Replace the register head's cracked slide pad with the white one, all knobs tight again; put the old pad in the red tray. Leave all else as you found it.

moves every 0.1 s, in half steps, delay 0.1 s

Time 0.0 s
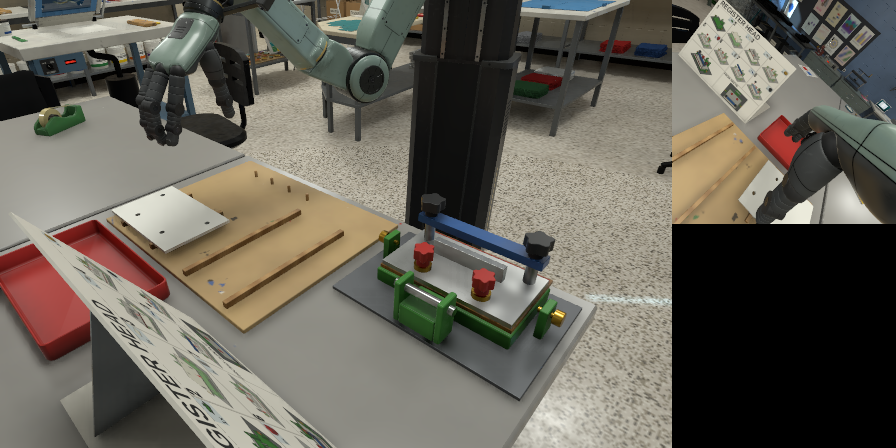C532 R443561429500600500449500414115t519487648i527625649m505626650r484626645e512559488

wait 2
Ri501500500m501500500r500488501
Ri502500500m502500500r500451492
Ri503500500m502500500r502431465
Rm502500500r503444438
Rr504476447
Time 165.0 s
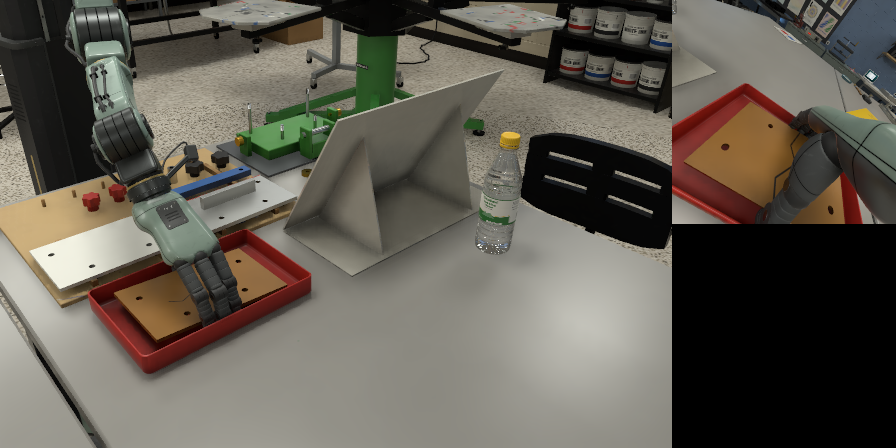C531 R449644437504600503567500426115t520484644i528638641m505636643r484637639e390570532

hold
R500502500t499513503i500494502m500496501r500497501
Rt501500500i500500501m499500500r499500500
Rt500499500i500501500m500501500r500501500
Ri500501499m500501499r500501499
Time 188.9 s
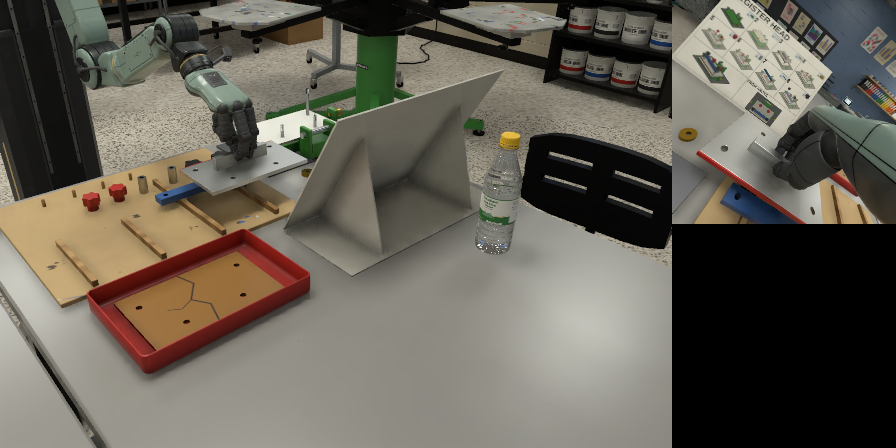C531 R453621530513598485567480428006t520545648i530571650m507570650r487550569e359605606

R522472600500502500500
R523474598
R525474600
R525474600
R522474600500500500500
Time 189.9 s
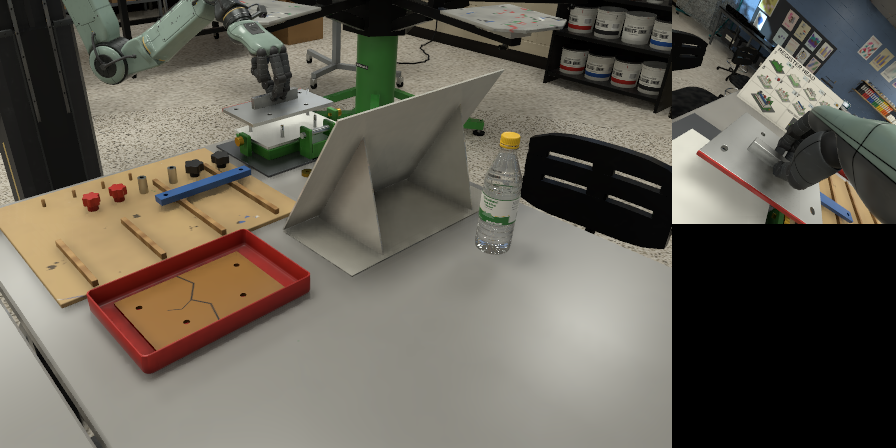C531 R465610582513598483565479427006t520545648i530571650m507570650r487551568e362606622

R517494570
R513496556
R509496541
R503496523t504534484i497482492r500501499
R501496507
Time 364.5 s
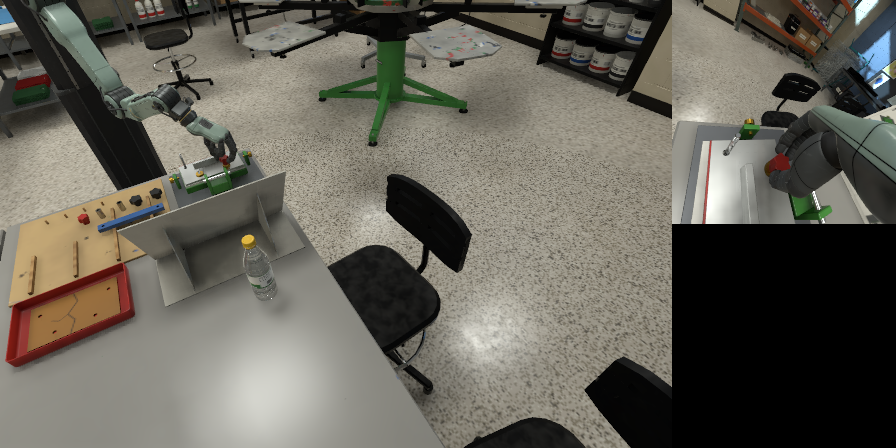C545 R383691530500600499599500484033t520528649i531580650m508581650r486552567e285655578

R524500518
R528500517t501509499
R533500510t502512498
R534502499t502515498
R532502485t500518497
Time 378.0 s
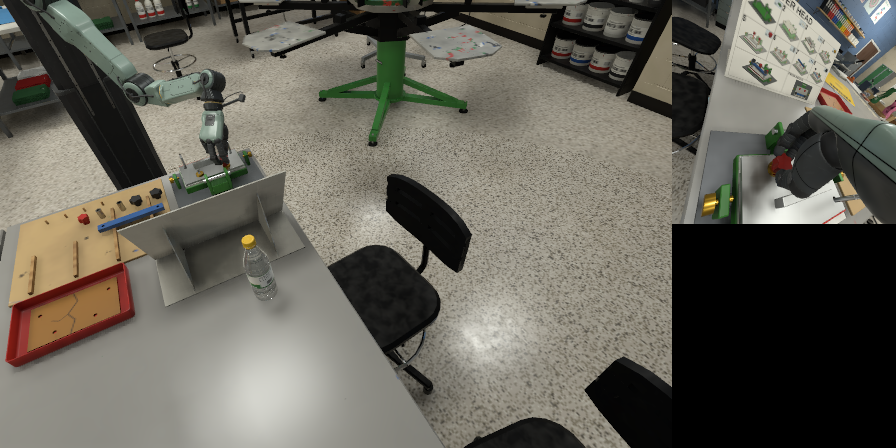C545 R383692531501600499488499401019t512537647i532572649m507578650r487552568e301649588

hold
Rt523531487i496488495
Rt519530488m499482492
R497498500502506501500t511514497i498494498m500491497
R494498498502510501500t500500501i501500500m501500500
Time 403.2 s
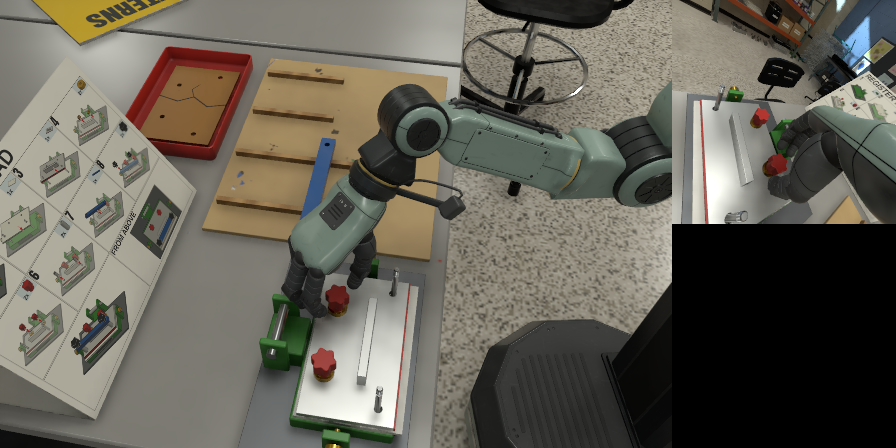C550 R502674364500600499417499444045t519524649i531588650m508588650r487549580e605643396

Rt500508500i500492500m500491500
Rt500510500i500490500m500490500
Rt500511500i500494500m500495500
R500500500t500503500i500494500m500495500
Rt501504499i499495499m500498499
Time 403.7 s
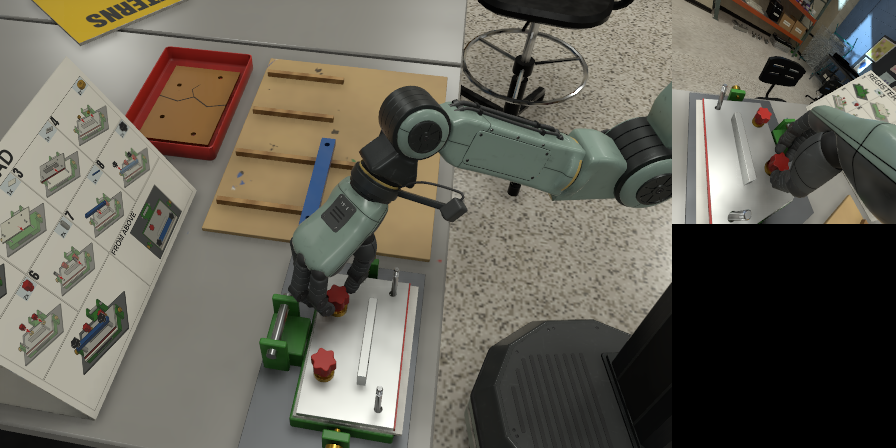C550 R503674364500600500417500444025t519534649i531578650m508577650r487549580e606644396

R500502500500504500500t502517494i498489496m500492496r500500497
R502502500502524500500t503530489i497484494m499487494r500500496
R502500500502546500500t504533487i497483494m499486494
R500498500500556500500t506533487i497482494m499485494r500500497
R498498500500558500500t507526491i498485495m500488495r500500497
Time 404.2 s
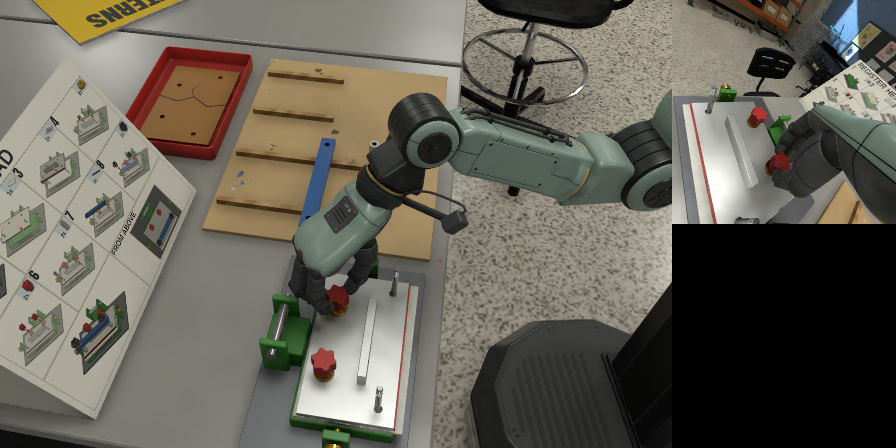C550 R503674364501600500406501465020t516536648i531576650m508575649r487549576e610645394

R498500502500558500500r500500497
R500500502500560500500t510529490i497485495m499486495r500501497
R500500502502560500500t511533488i497484495m499484494r500501497
R500500502502560500500m499484493r500501497
R500500502500560500500t513533488r500501497
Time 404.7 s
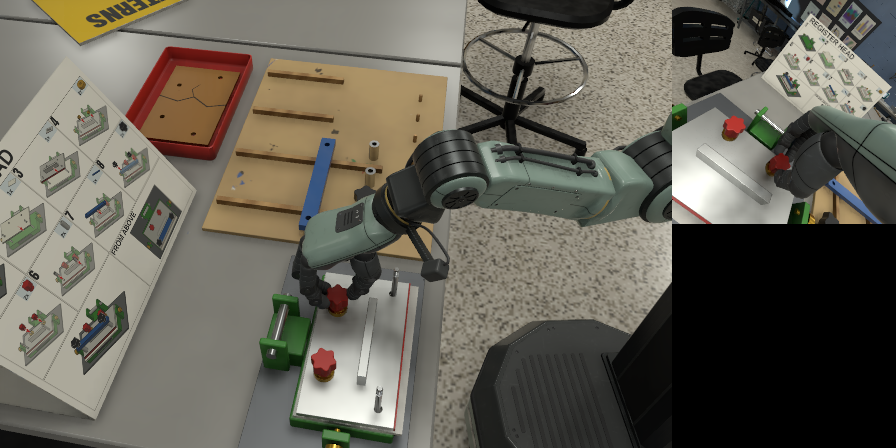C550 R503674364500600499401500514020t513536648i532574649m508575649r487550571e611645390

R500500502500560498500t515532488
R500500502502560498500i496486495r500501498
R500498502502560500500t518530489i496487495m499484493r500501499
R500498500500560500500t519529490i496487495m499487494
R498498500500556498500t521528491m500488495
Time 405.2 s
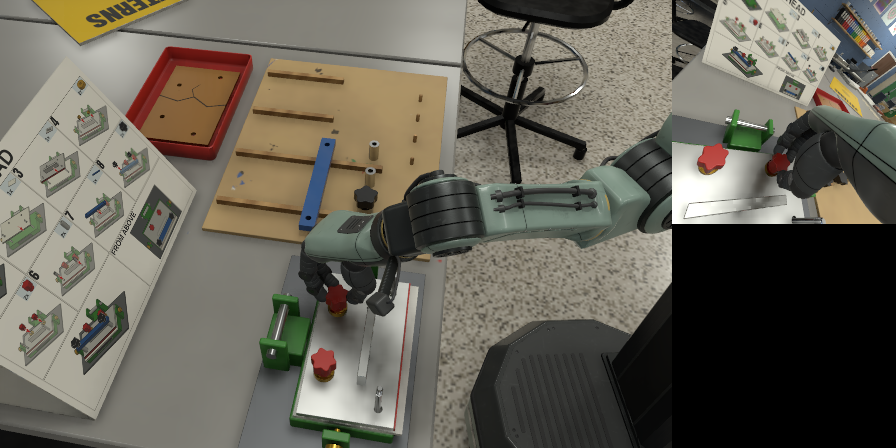C550 R503675364500600500423500564017t509537647i533573650m508574649r487551568e604641383

R498498500500536498500t523527491m500489495
Rt524526492m500489496
Rt524525492i496488496m499490496
Rt524524493
Rt516518496i497491497m500493497
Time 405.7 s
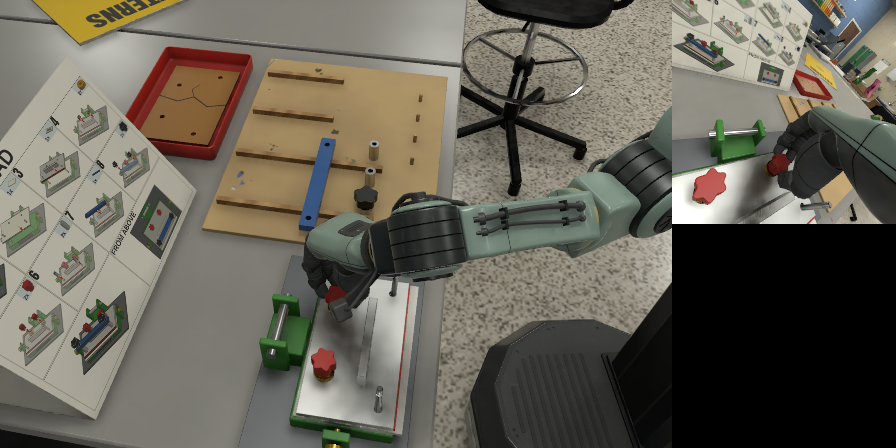C550 R503674364500600500442500581018t508537647i533574650m507573649r487551568e599638379

Rt506506499i499497499m500498499
Rt500499500i500501500m501500500
Rm500501500
Ri500501500
Rt502500500i500501500m500501500
R500500498500502500500t502498500i500503500m500503500
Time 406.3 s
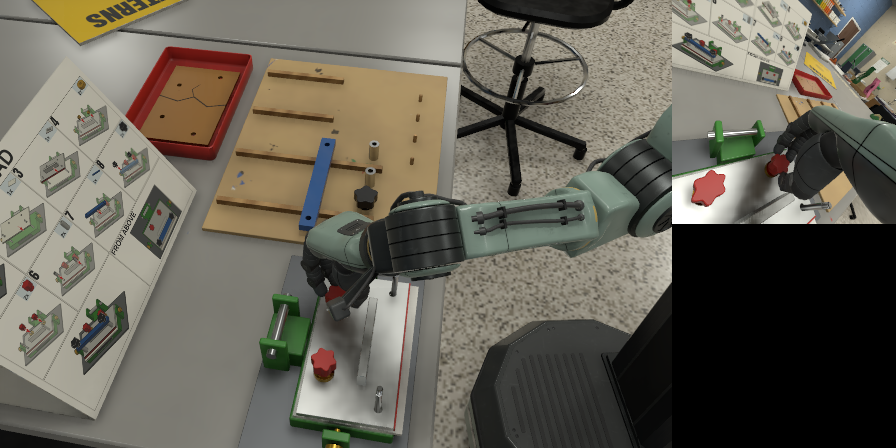C550 R503674364500600499443500582021t506535647i533575650m508575649r487551568e599638379

Rt506494501i499507500m500507500r500499503
R500496500t510490501i498510500m500510500r500498507
R500478502t509491501i498509500m500510500r500497508
R500460504t506502501i499498500m500499501r500499507
R504458512t503506501r500500505
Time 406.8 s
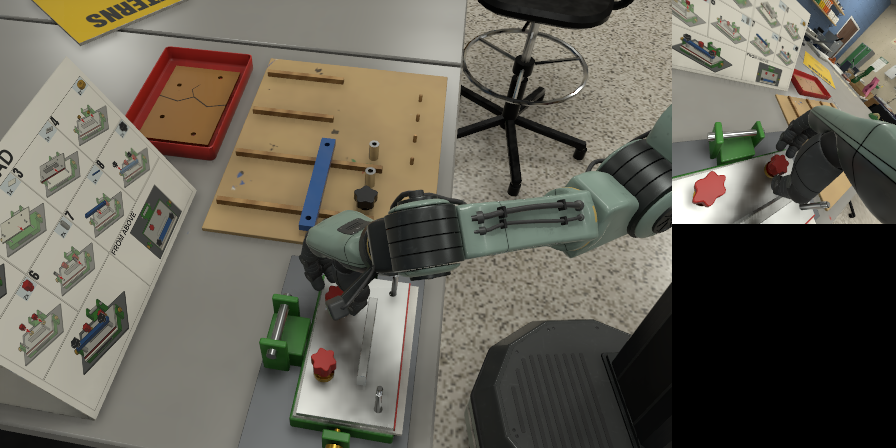C550 R503671364500600499444500583043t517525648i531587650m508586649r487548575e598637378

R508464528500496500500r500500503
R514478556502486500500
R518492582502476500500
R522506600502470502500
R526512606502468502500
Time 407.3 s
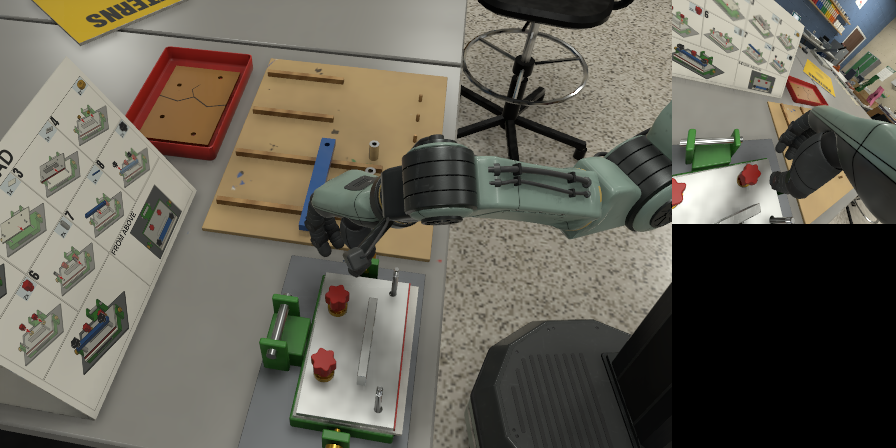C550 R505664376500600500435500576031t519531649i531581650m508581650r487548579e602641385

R526514606502468502500
R524514606502468504500
R524514604502468504500
R526514606502468504500
R524514604502468504500
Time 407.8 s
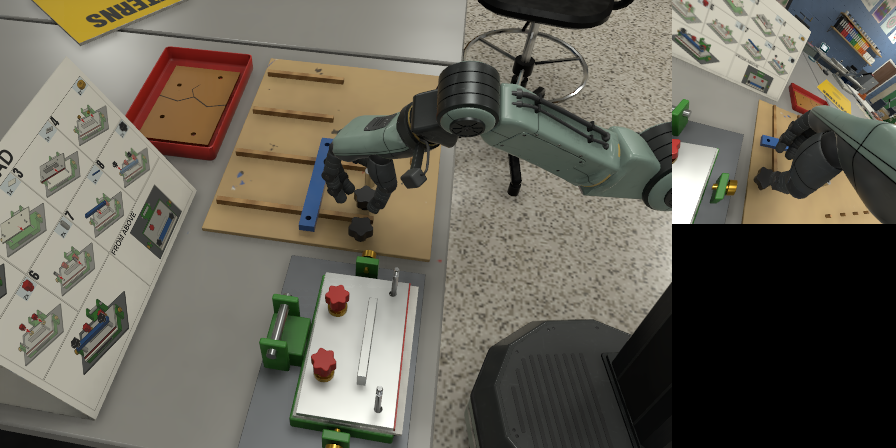C550 R512668408497600501413497550031t519531649i531581650m508581650r487548579e622649401

R524514602502468502500
R524514600502468502500
R522514600502470504500
R520512594502478502500
R520510584502486502500
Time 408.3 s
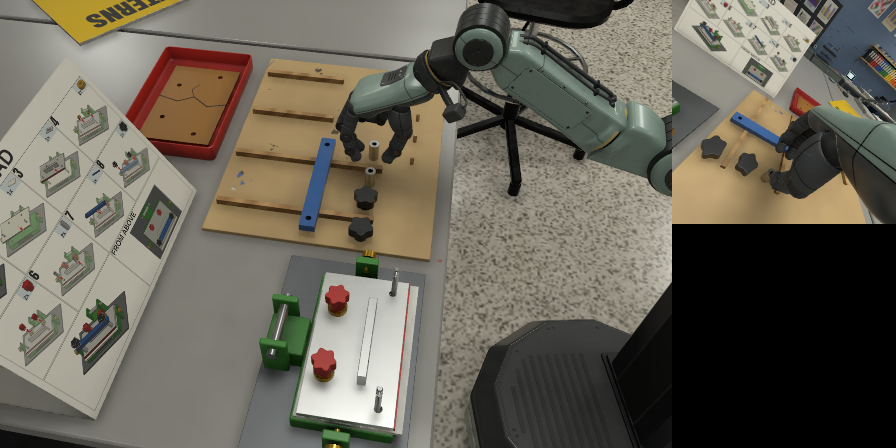C550 R518672434494600500403494524031t519531649i531581650m508581650r487548579e627649406

R516508570502492500500
R512508554
R508506530
R502502510
hold
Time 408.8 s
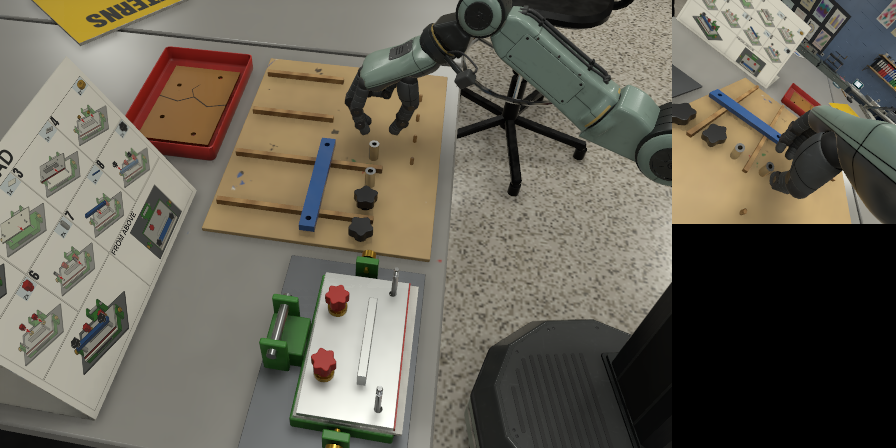C550 R522674451494600500402494516031t519531649i531581650m508581650r487548579e626649411

hold
hold
hold
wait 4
R500500498
hold
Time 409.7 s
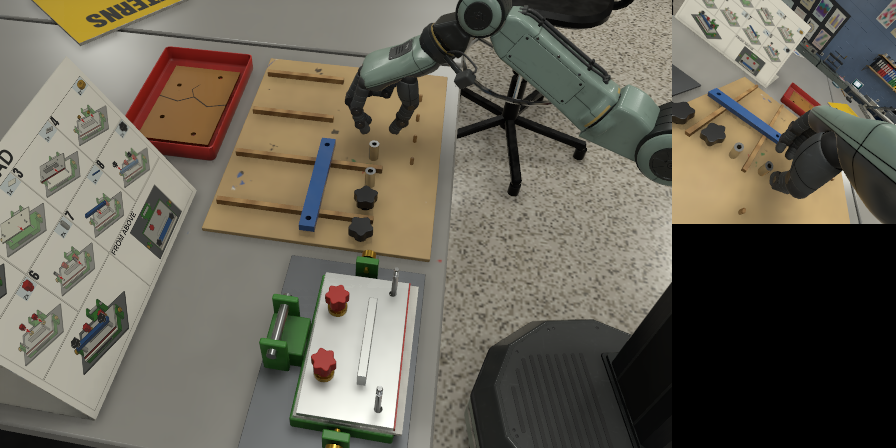C550 R522674451494600501402494517031t519531649i531581650m508581650r487548579e626649411

hold
R496518496500500502500
R490538492
R492550494
R498552498
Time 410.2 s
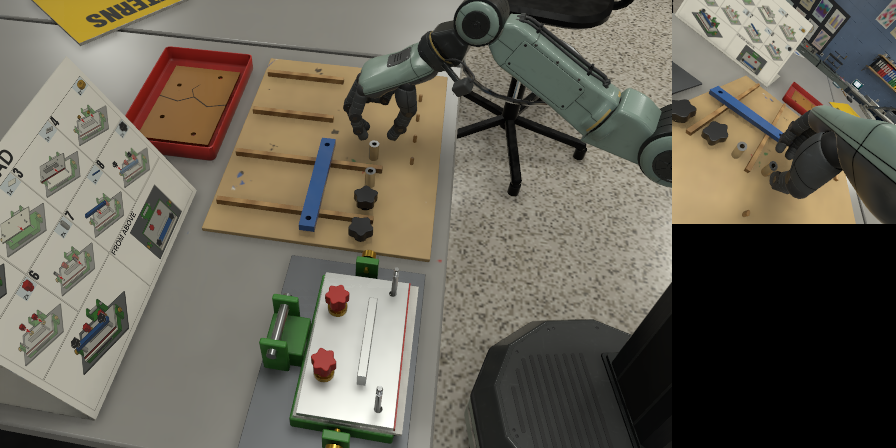C550 R520680450493600501402493517031t519531649i531581650m508581650r487548579e627649410

R500542498502500502500
R500528500t500502500i499498500m500498500
R500514500t500506500i499495500m500495500
Ri500495500m500494500
Rt500505500i500495500m500494500
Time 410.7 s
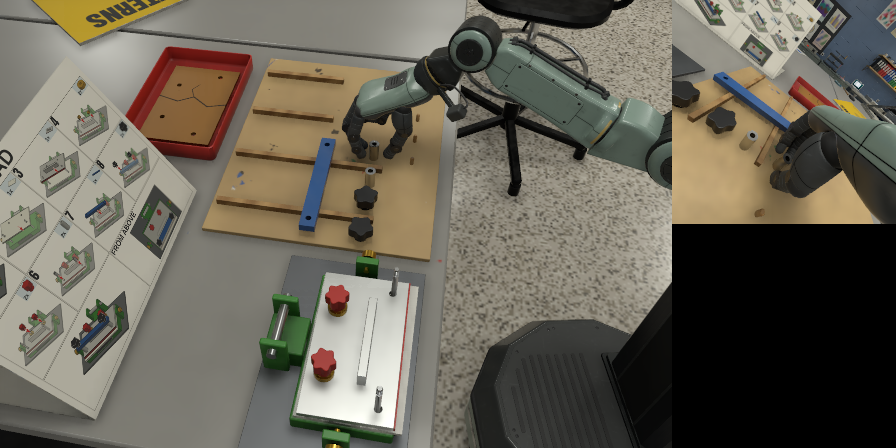C550 R520688450493600501402493516026t519533649i530579650m508579650r487548579e629650409

Rt500505500i500495500m500494500
Rt500505500i500495500m500494500
Rt500505500i500495500m500494500
Rt500503500i500495500m500499500
Rt500500499i500495500m500500499
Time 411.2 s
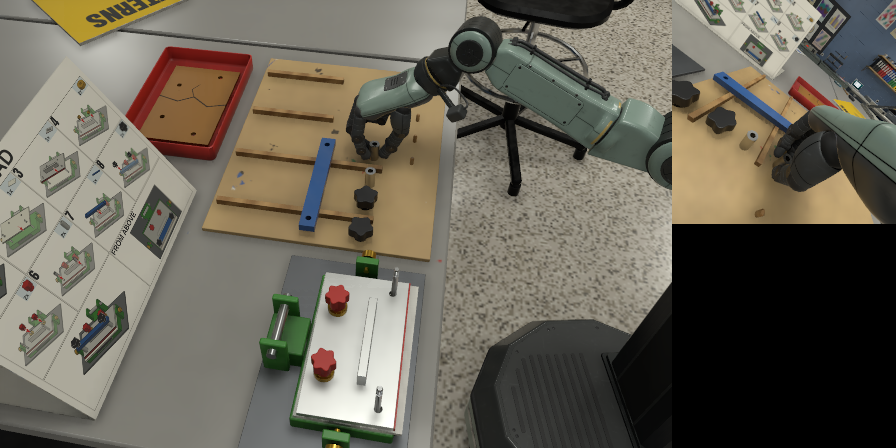C550 R520688450493600502402492516011t519540649i531570650m508570651r487548579e629650409

Rt500503499i500499500m500497499
Rt501509498i499498499m500494498r500500499
R500498500t501514496i499496498m500493497r500500496
R500478498
R500458492i499495498r500500496
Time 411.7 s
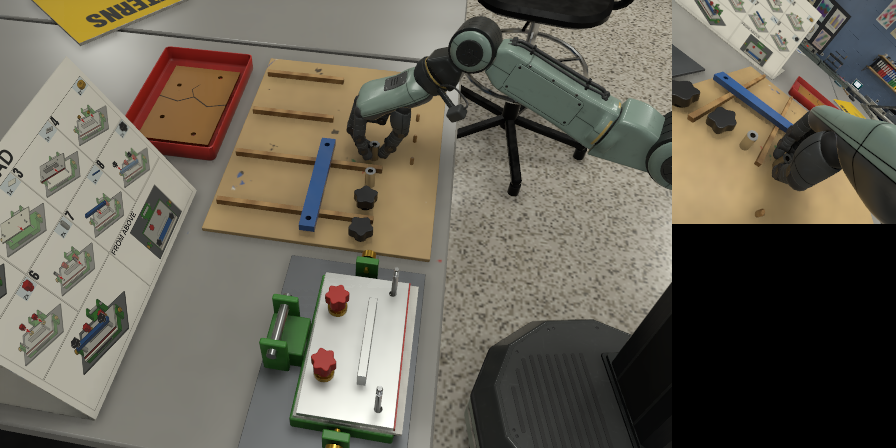C550 R520687450493600501402493516007t520542649i531568650m508569650r487548577e629650409

R498454472m500493497r500500497
R498460448r500500497
R498468424500498500500t500513496i499494498r500501497
R496472404498496498500t501515496i499493498m499492497r500501497
R494474396498496498500t501516495m499491496r500501497
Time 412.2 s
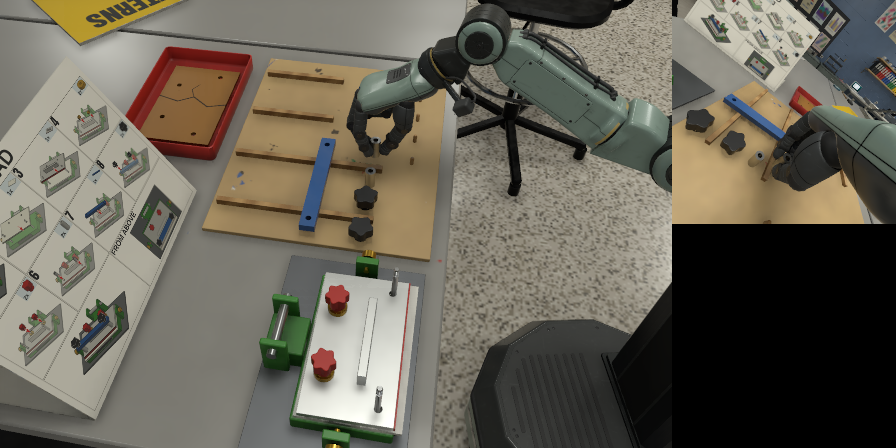C550 R520677439492600502402492516007t520543649i531568650m509569650r487549572e630650406

R494476394500496500500i498493497r500501497
R496478394500496500500r500501498
R496476394498496500500r500502499
R496476394498496500500
R496476394498496500500
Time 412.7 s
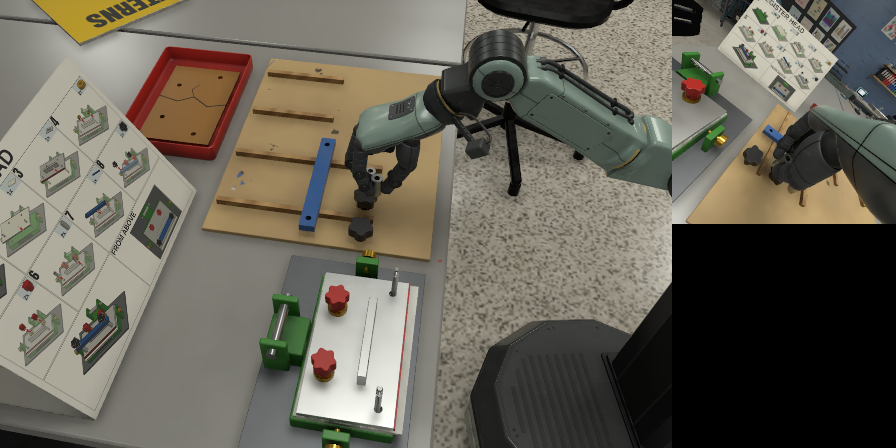C550 R519671410493600502401493513006t520543649i531568650m508569650r487551568e632650402

R494476394498494500500
R494476394
R496476394498496500500
R496478394498496500500
R494480394498496500500
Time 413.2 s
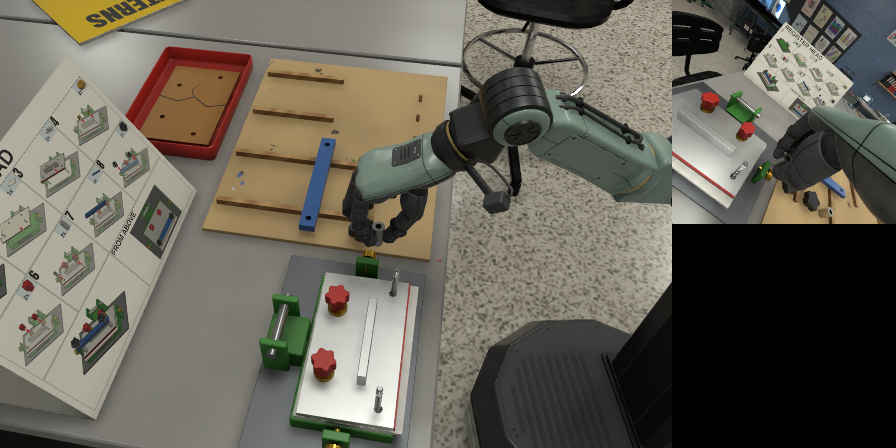C550 R518664380492600501401492509006t520543649i531568650m508569650r487552568e627649397

R494480394498494498500
R494480394
R496482394500496500500
R496484394
R496486398498496500500
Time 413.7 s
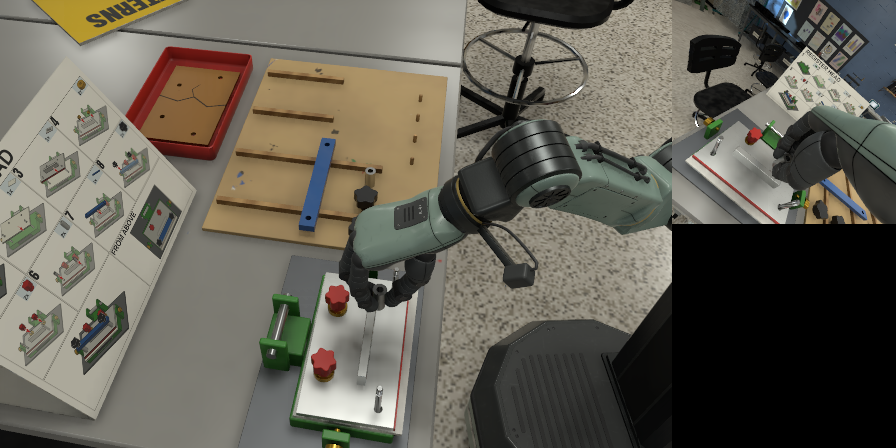C550 R517659350493600501400493506006t520543649i531568650m508569650r487552568e617647387

R496494410
R498504426
R498516452
R498524474
R500518490t500515495
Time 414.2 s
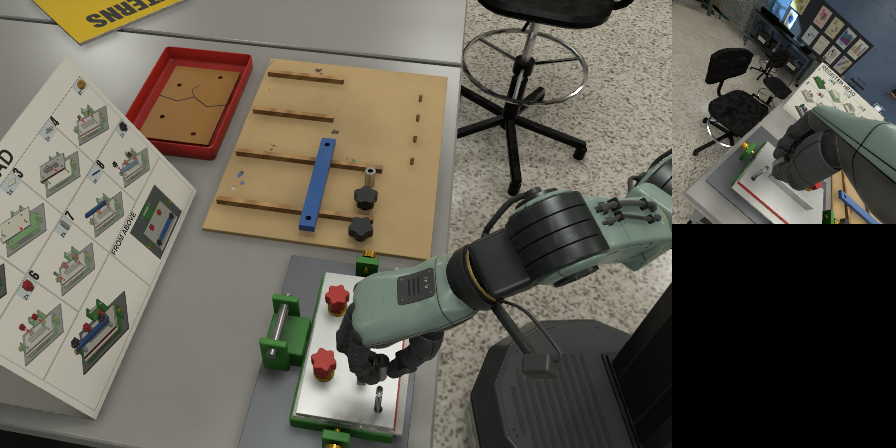C550 R516659328493600501400493504006t520543649i531568650m508569650r487552568e612643377

hold
hold
hold
R500500500
hold
hold
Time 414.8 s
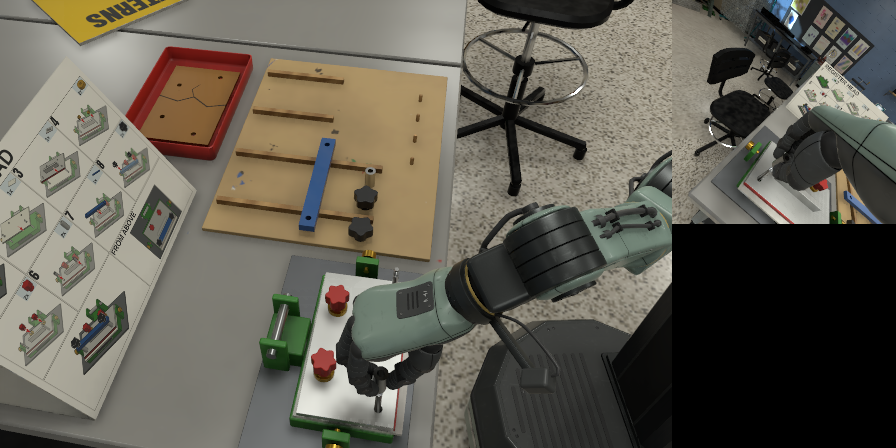C550 R516661326493600500400493504006t520543649i531568650m508568650r487552568e612643377

R502508500
R502518500
R500520500
R500518500
Rm500493497
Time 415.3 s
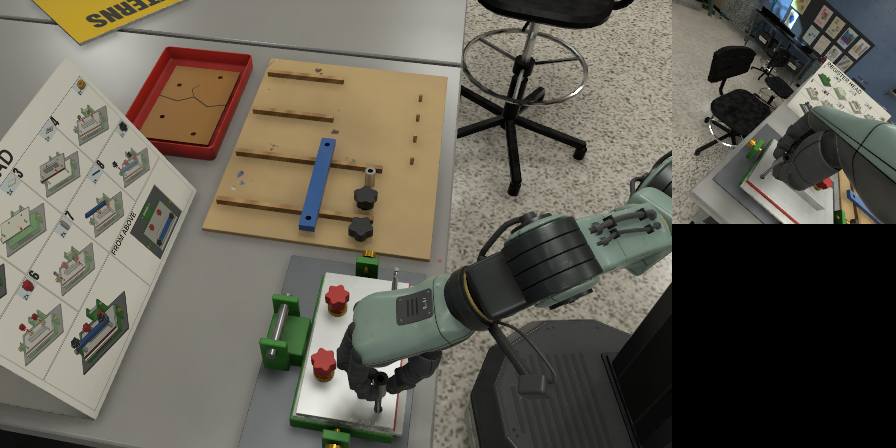C550 R516665326493600500400493504006t519543649i531568650m508568650r487552568e613643378

hold
R500500500
hold
R500502500
R500512500
R500524500
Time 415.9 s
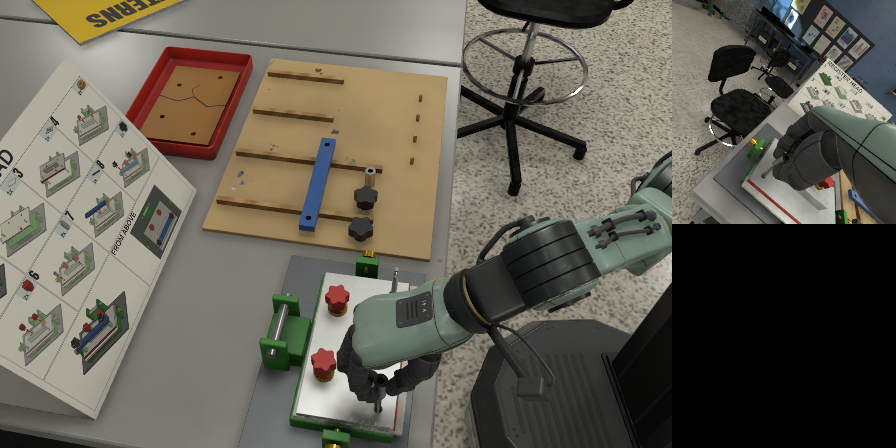C550 R516666326493600500400493504006t519543649i531568650m508568650r487552568e614644378

R500534500
R500544500502500498500
R498534500
R500530500
R502524500
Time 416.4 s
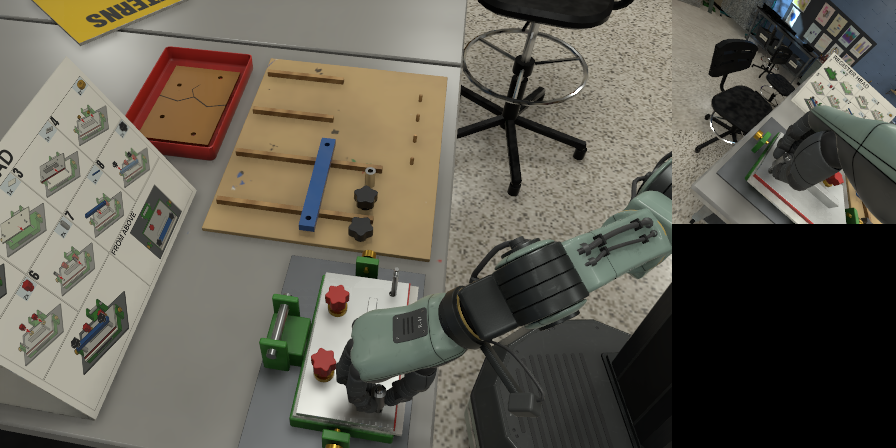C550 R516675326493600501400493504006t519543649i531568649m508568650r487552568e616645379

R500520500
R500514500
hold
hold
Rt501512496i499494498m499495498
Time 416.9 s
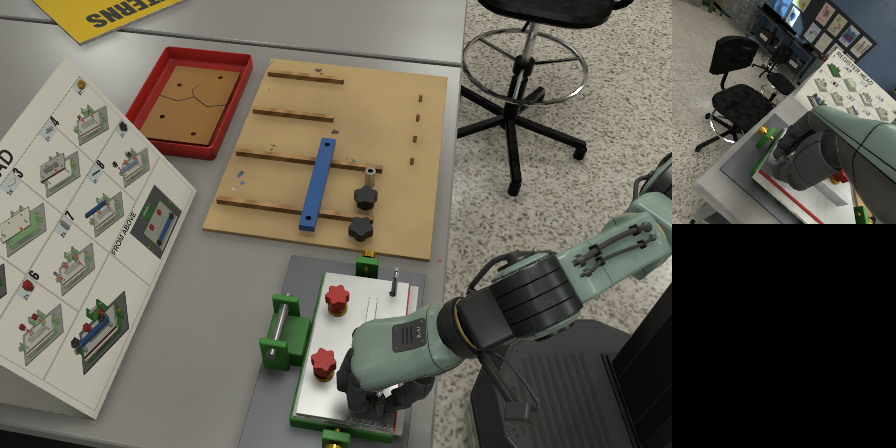C550 R516678326493600501400493504006t519543649i531568650m508568650r487552568e616645380

Rt500504499i500498499m500498499
Rt500499500i500501500m501500500
Rm500501500
Rt500499500i499501500m500501500
Rt500499500m500501500
Rt500497500i500503500m500503500
R500496500t500493500i500507500m500508500r500499503
R500478500t500491500i500512500m500511500r500499506
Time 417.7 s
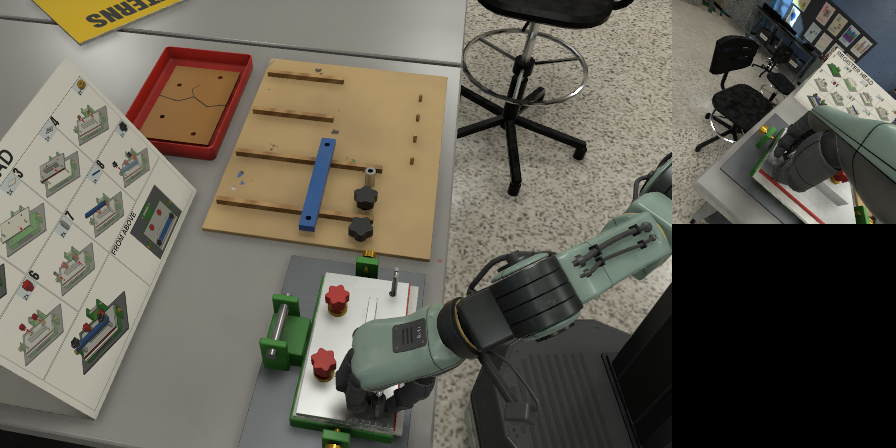C550 R516679326493600501400493504012t519540649i531571650m508571650r487552568e617645380

R498458502i500508500r500499506
R498450508m500504500r500499506
R500450520r500498505
R502458546500502500500r500498504
R502468574m500499500r500499503
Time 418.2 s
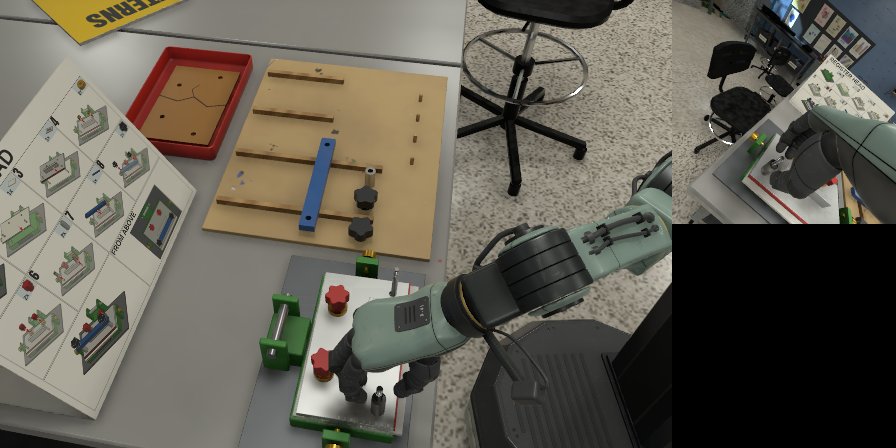C550 R516668328493600501400493504031t519531649i531581650m508582650r487549577e615644379

R504478594500504500500
R504484602500504498500
R504488606500504498500
R502490606502504500500
R504496606502506500500
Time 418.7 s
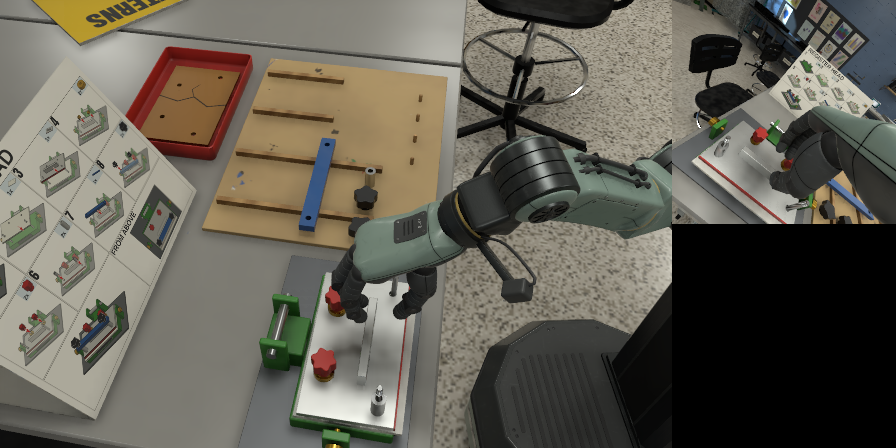C550 R517662357493600500401493508031t519531649i531581650m508581650r487548580e621648391

R504500606
R504506608502504500500
R504512608502506500500
R504516606
R504520604500504500500
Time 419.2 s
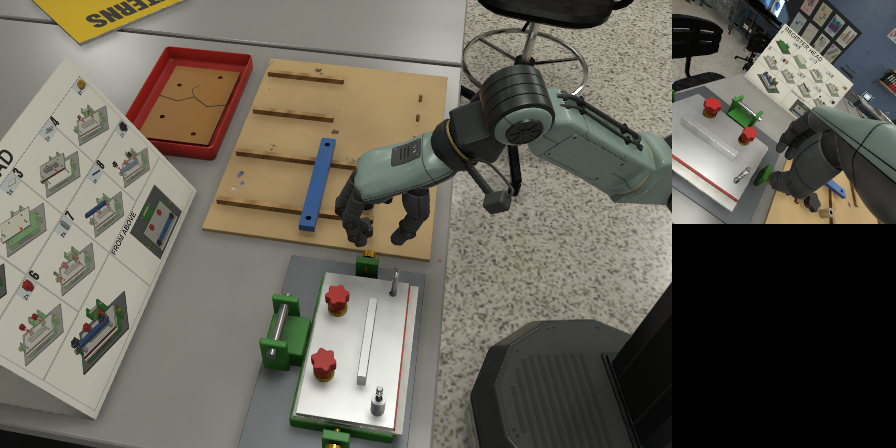C550 R518663384493600501401493511031t519531649i531581650m508581650r487548580e626649398

R502524604500506500500
R504524604502506500500
R504522602
R504524600502504500500
R502522592
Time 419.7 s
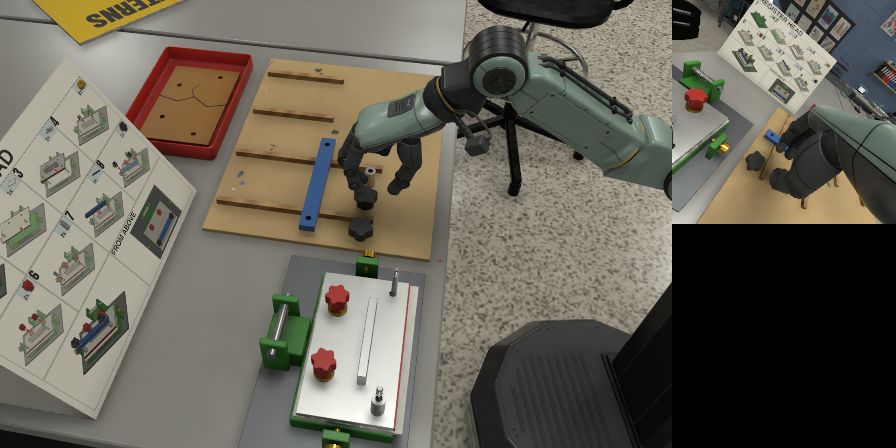C550 R518669413493600500401493515031t519531649i531581650m508581650r487548580e630650403

R502518580
R502514564
R502510548
R502504526
R500502508
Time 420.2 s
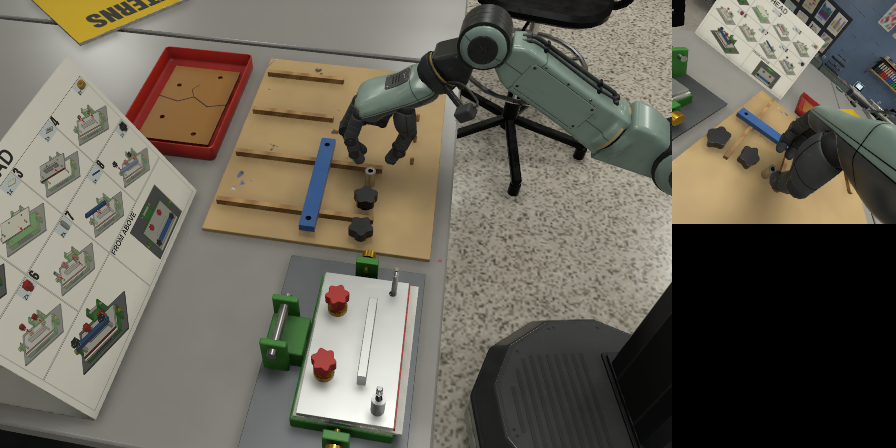C550 R519674434493600501402493516031t519531649i531581650m508581650r487548580e629650406

hold
hold
hold
R502500500
hold
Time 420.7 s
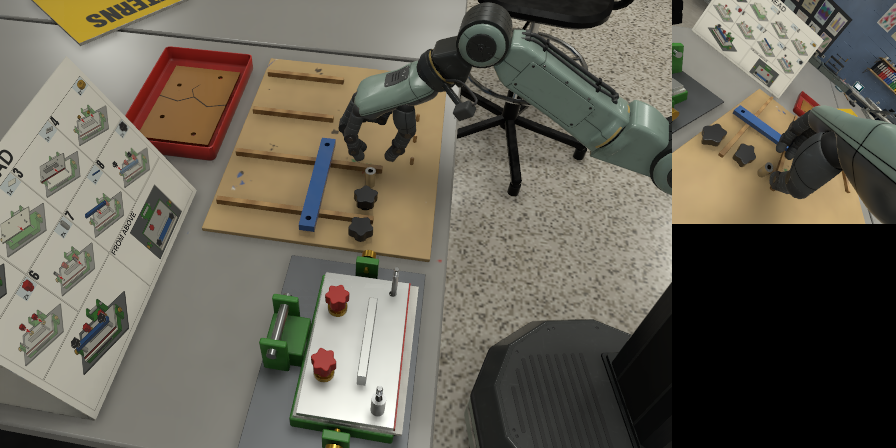C550 R519674434493600501402493516031t519531649i531581650m508581650r487548580e629650406

R500500500
hold
hold
R496520496
R492540494
R494550496
